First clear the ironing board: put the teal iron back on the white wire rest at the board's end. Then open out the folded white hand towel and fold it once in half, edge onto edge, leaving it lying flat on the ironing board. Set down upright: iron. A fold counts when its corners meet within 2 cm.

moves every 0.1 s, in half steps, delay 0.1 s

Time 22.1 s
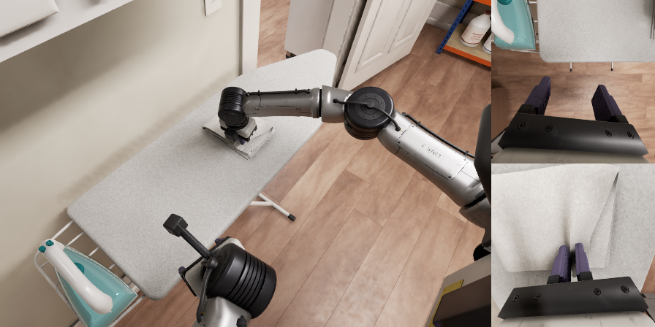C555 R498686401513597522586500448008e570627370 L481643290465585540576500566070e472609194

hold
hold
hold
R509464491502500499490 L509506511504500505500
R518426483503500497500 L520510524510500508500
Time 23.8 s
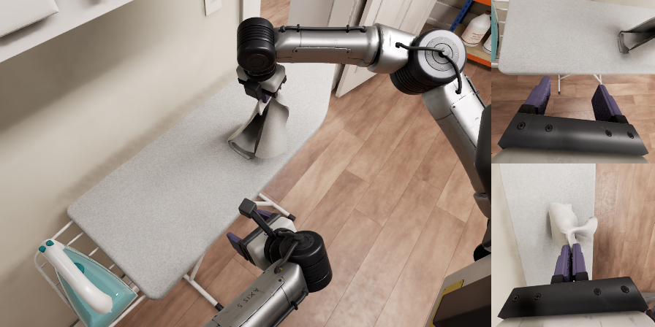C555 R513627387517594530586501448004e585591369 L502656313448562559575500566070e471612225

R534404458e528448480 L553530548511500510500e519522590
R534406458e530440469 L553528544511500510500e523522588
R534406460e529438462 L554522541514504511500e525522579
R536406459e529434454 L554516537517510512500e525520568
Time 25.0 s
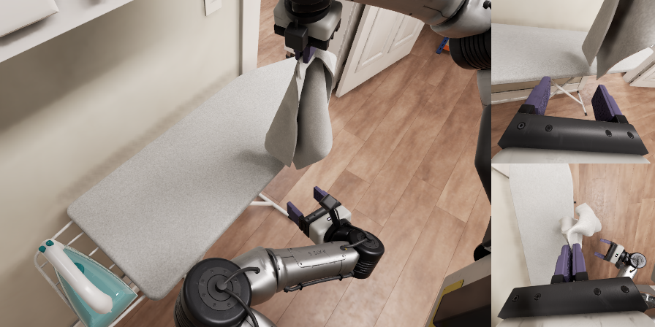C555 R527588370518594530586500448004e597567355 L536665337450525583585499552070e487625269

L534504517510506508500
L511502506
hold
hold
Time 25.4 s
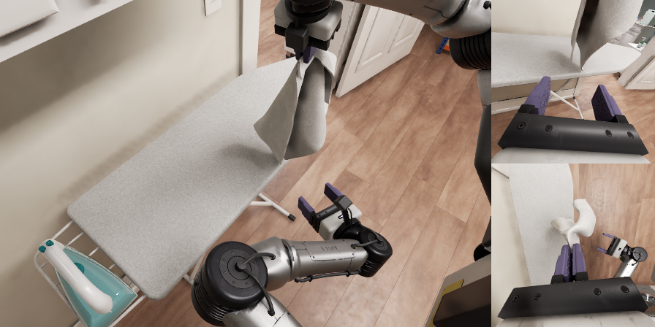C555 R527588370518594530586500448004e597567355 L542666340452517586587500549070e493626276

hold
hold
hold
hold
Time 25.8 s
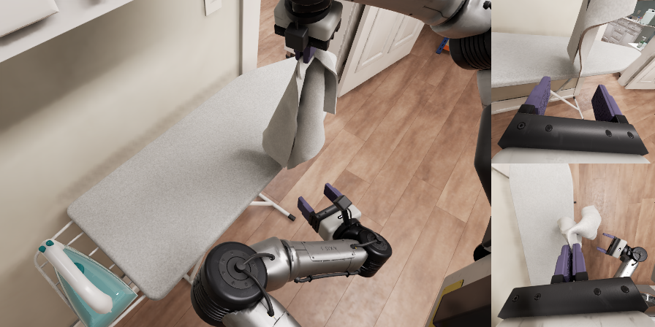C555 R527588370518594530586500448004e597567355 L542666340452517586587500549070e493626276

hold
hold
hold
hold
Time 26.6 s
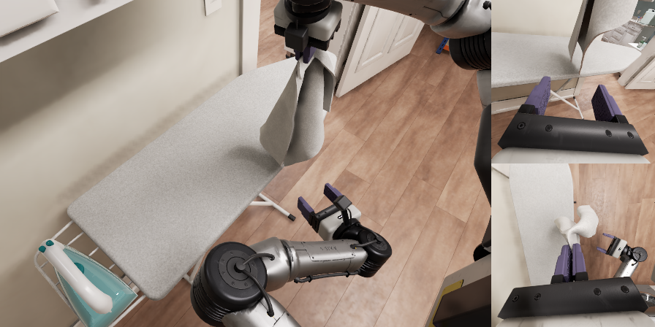C555 R527588370518594530586500448004e597567355 L542666340452517586587500549070e493626276

hold
hold
hold
hold
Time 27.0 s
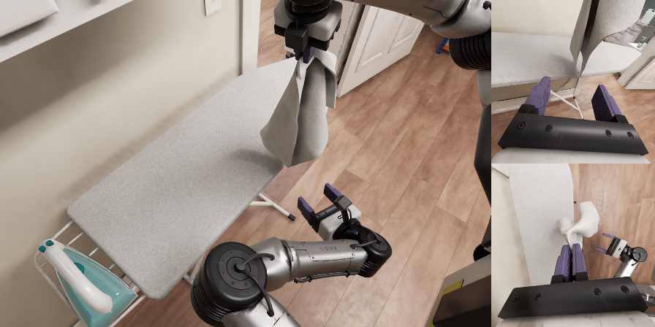C555 R527588370518594530586500448004e597567355 L542666340452517586587500549070e493626276

hold
hold
hold
hold
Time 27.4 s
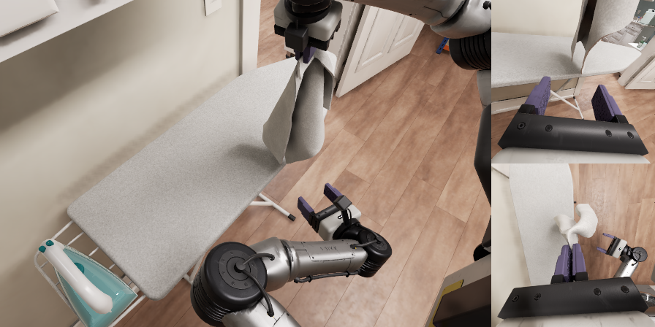C555 R527588370518594530586500448004e597567355 L542666340452517586587500549070e493626276

hold
hold
hold
hold
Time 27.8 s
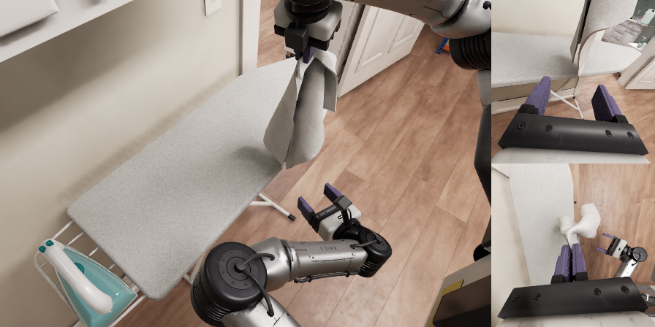C555 R527588370518594530586500448004e597567355 L542666340452517586587500549070e493626276

hold
hold
hold
hold
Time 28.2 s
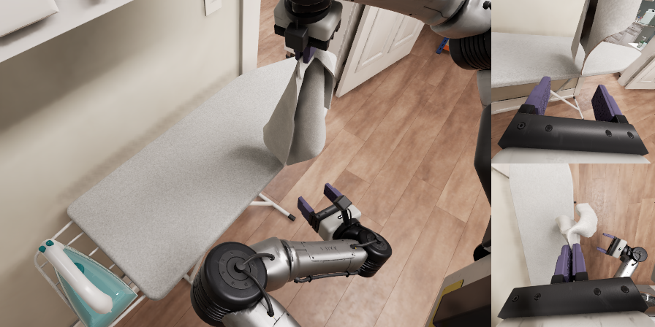C555 R527588370518594530586500448004e597567355 L542666340452517586587500549070e493626276

hold
hold
hold
hold
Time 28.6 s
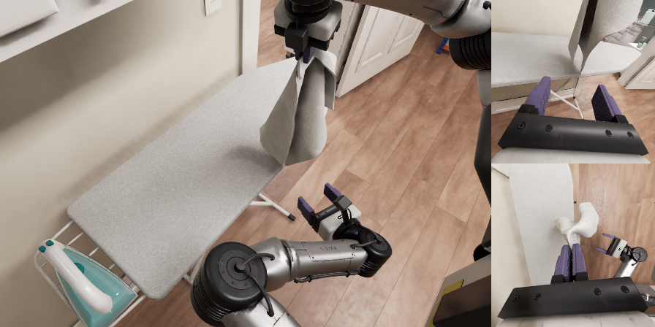C555 R527588370518594530586500448004e597567355 L542666340452517586587500549070e493626276

hold
hold
hold
hold
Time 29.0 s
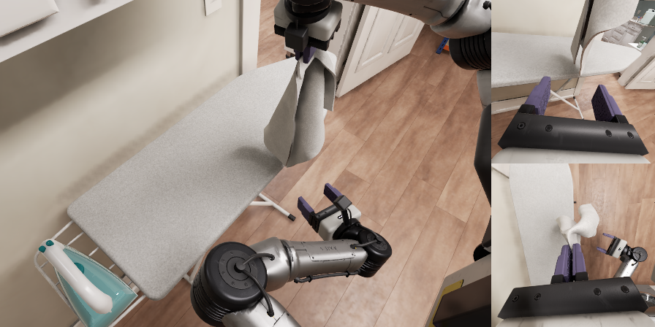C555 R527588370518594530586500448004e597567355 L542666340452517586587500549070e493626276

hold
hold
hold
hold
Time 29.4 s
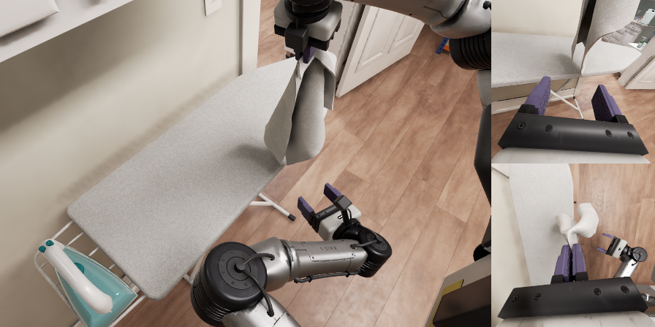C555 R527588370518594530586500448004e597567355 L542666340452517586587500549070e493626276

hold
hold
hold
hold
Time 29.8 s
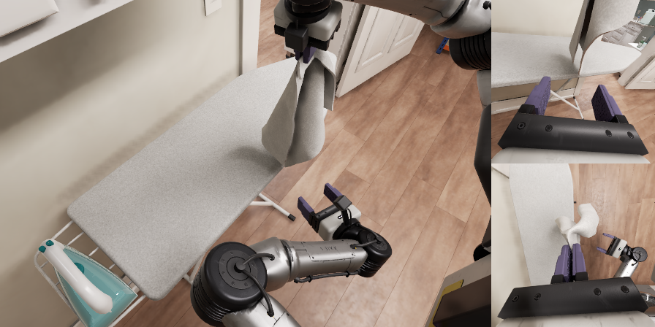C555 R527588370518594530586500448004e597567355 L542666340452517586587500549070e493626276

hold
hold
hold
hold
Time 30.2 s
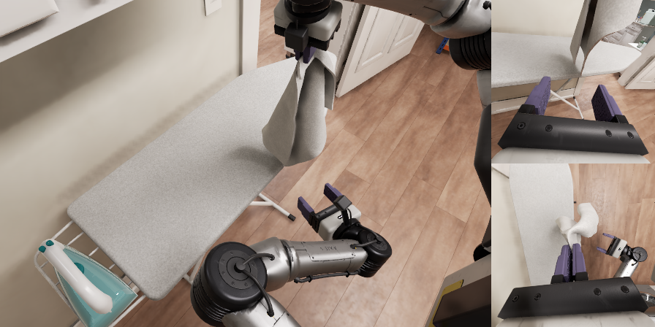C555 R527588370518594530586500448004e597567355 L542666340452517586587500549070e493626276

hold
hold
L486500522497500499460
L473500546497498497500
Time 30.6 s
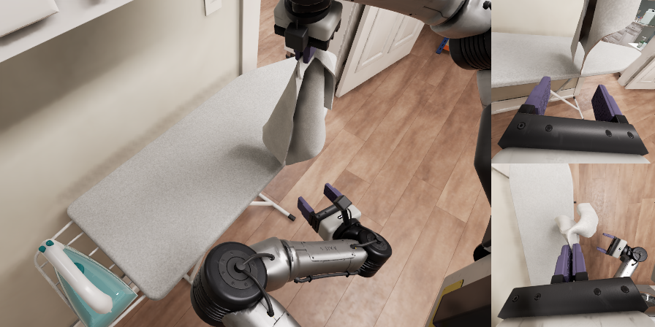C555 R527588370518594530586500448004e597567355 L542666340452518586587500549070e493626276

L464498556496498495500e491492491
L465500553494498496500e495490494
L465500553494498496500e498492496
L468500550494498496500e503498501
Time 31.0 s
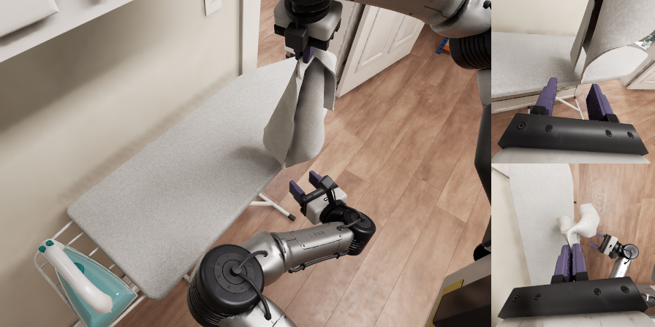C555 R527588370518594530586500448004e597567355 L536666350451521585587500550051e492625275

L479498532
L492498510
hold
hold
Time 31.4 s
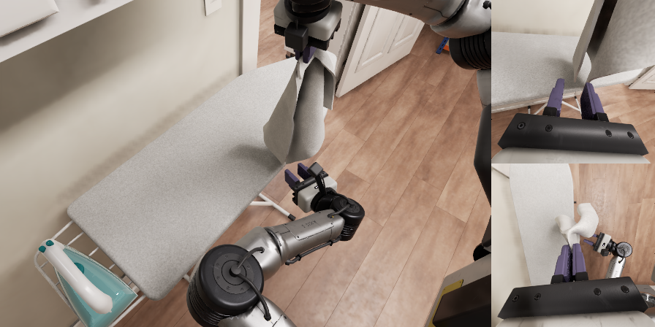C555 R527588370518594530586500448004e597567355 L531666357451525584586500551030e492625274

L500500500
hold
hold
hold
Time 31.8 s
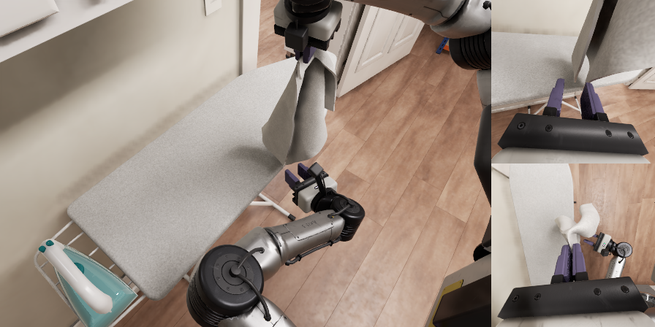C555 R527588370518594530586500448004e597567355 L531666357451524584586500551030e492625274

hold
hold
hold
hold
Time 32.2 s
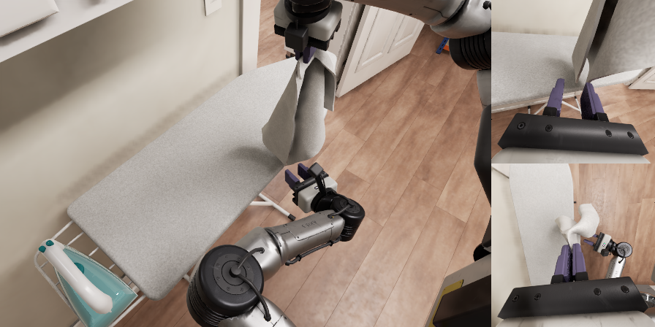C555 R527588370518594530586500448004e597567355 L531666357451524584586500551030e492625274

hold
L494504501
L487508501
L484510512
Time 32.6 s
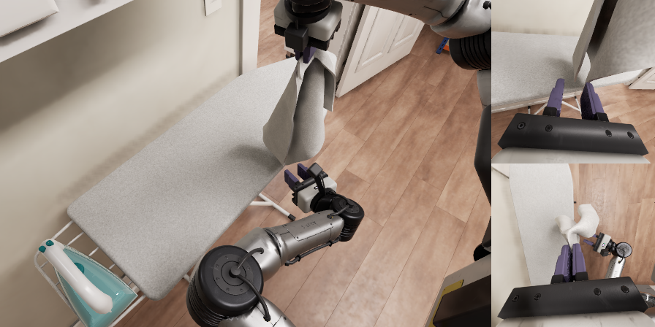C555 R527588370518594530586500448004e597567355 L531667357451524584586500551030e492625274

L485508525
L492506535
L497504537e514504516
L493506536e513498514
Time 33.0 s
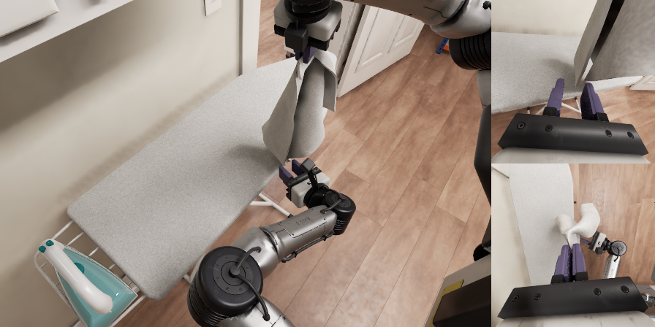C555 R527588370518594530586500448004e597567355 L528668362451525584586500551030e492627274

L484508536
L479508536
L480508533
L488504521
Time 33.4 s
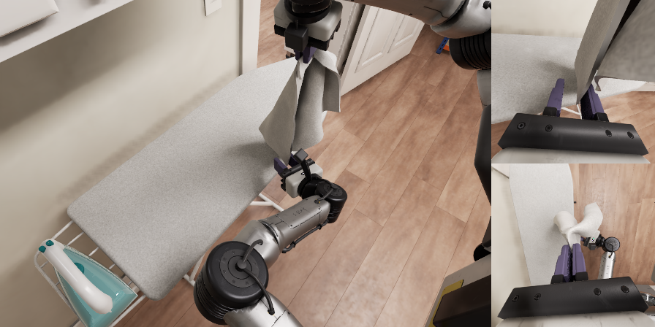C555 R527588370518594530586500448004e597567355 L525670370451524584586500551030e494628277

L497502508
hold
L500500500500500500470
L500500500
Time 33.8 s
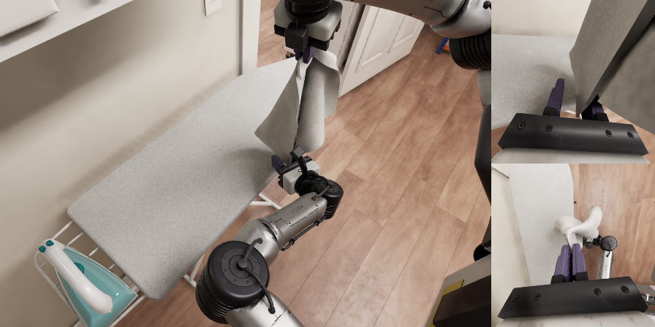C555 R527588370518594530586500448004e597567355 L524670371451525584586500551030e494629278

hold
hold
hold
hold
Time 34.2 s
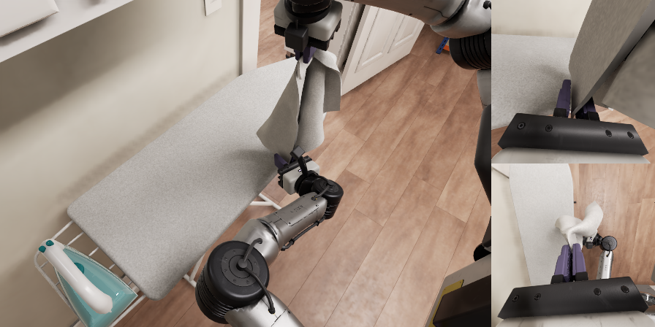C555 R527588370518594530586500448004e597567355 L524670371451524584586500551008e494629277

hold
hold
hold
hold
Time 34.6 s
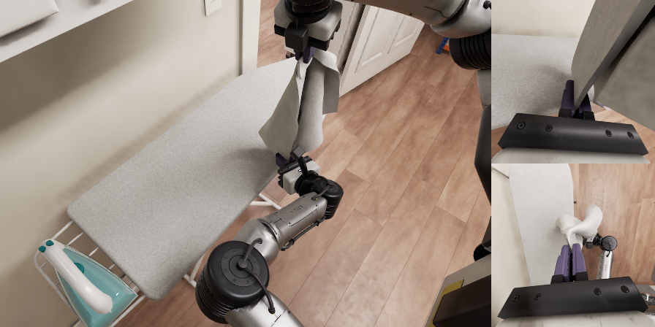C555 R527588370518594530586500448004e597567355 L524670371451524584586500551003e494629277

hold
hold
hold
hold
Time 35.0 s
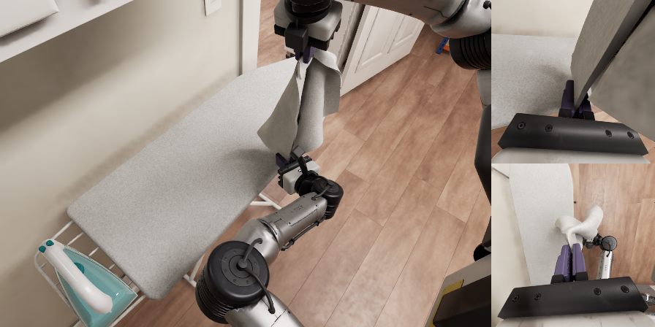C555 R527588370518594530586500448004e597567355 L524670371451524584586500551003e494629278

hold
hold
hold
hold
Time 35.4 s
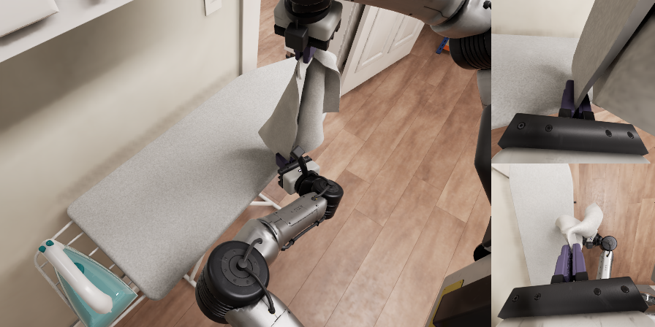C555 R527588370518594530586500448004e597567355 L524670371451524584586500551003e494629278

hold
hold
hold
R495510509503486501500 L479482488489502509500
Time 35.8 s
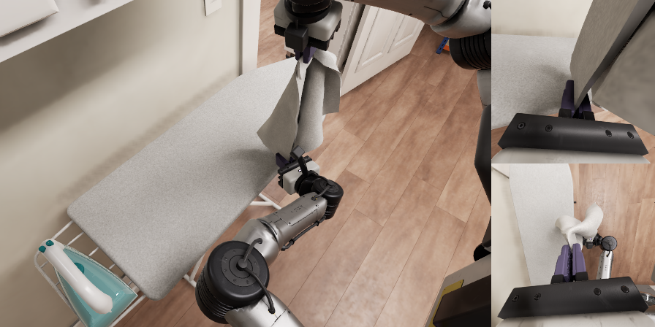C555 R527588370518594530586500448004e597567355 L524670371451524584586500551003e494629278

R490520518503474501500 L460464476481504520500e483440473
R488526521503468501500 L447454471476504524500e481422463
R487524519504466500500 L450456472476504524500e485426463
R490524520504466500500 L452456472475506522500e489428461
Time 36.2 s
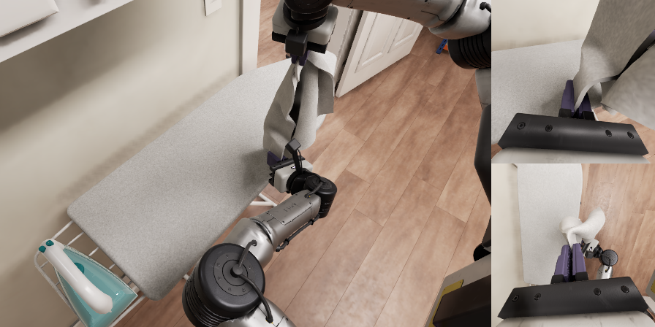C555 R525592373512593534593501464004e599569358 L516663367449529581586517547003e492619273

R488524521504466500500 L452456472473506523500
R488526521503466503500 L450456472473506523500
R488524521505466502500 L450454472476504524500
R490524520505466502500 L450456472476504524500e503434459
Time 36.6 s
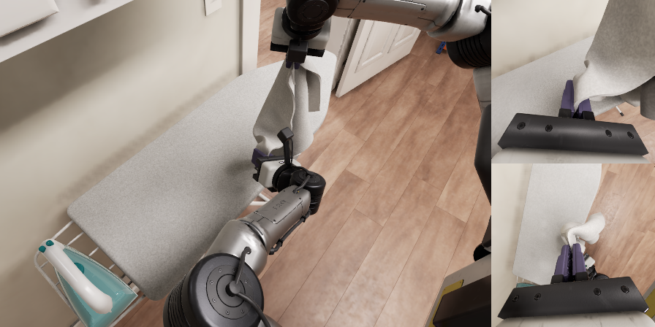C555 R523597377502592539599503488004e601571363 L506654361448535578583540538003e489605264

R487526519504466500500 L452456472476506524500
R487526519503468501500 L449454471475506522500
R487524519503468501500e513512518 L449454471475504522500
R489524518505466502500 L450454472476504524500
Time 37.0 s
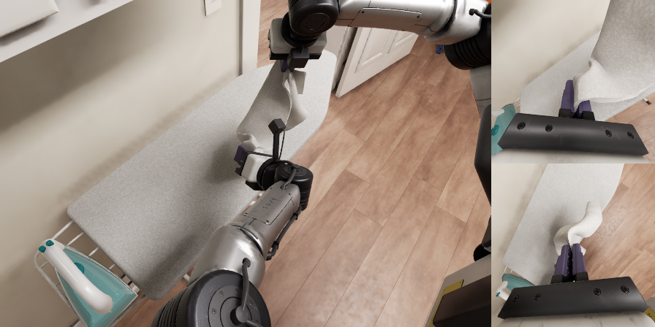C555 R520602382492591541599503511004e604575367 L495645355444539574576559527003e490593255

R490524520505466502500 L452456472476506524500
R489524518504466500500 L449456471473506523500e518450463
R487524519504468500500 L449454471473504523500
R487524519504468500500 L450454472476504524500e505472463
